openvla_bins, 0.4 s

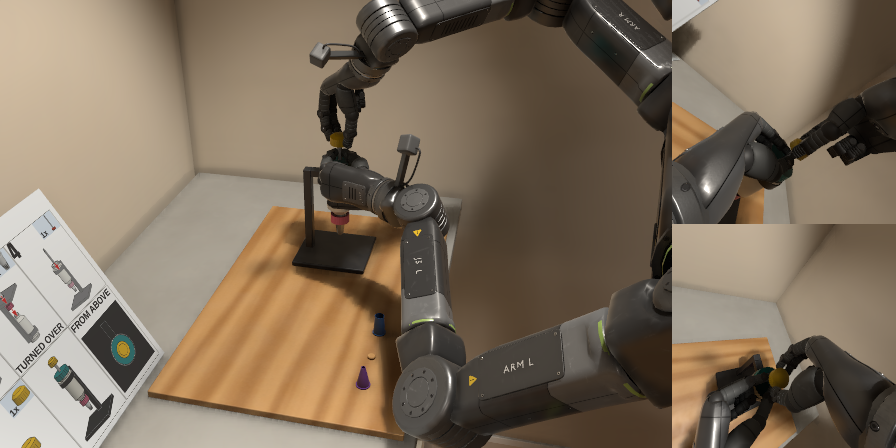R 8 -146 1183, 2 88 48, -52 -40 75, 25, tips 16 26 124, 24 67 125, 6 66 125, -10 42 58, -21 41 53. L 5 -117 1192, -8 -49 87, 100 -5 6, 0, tips 15 -37 124, 16 -54 126, 6 -45 63, -10 -43 56, -22 -41 51. Base. Camera 700, -1 -87 -49

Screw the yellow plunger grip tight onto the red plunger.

128 128 127 129 178 158 27 128 128 128 128 128 128 128 128 128 128 128 128 128 128 128 128 128 128 128 128 128 1 128 128 128 128 128 128 128 128 128 128 128 128 128 128 128 128 128 128
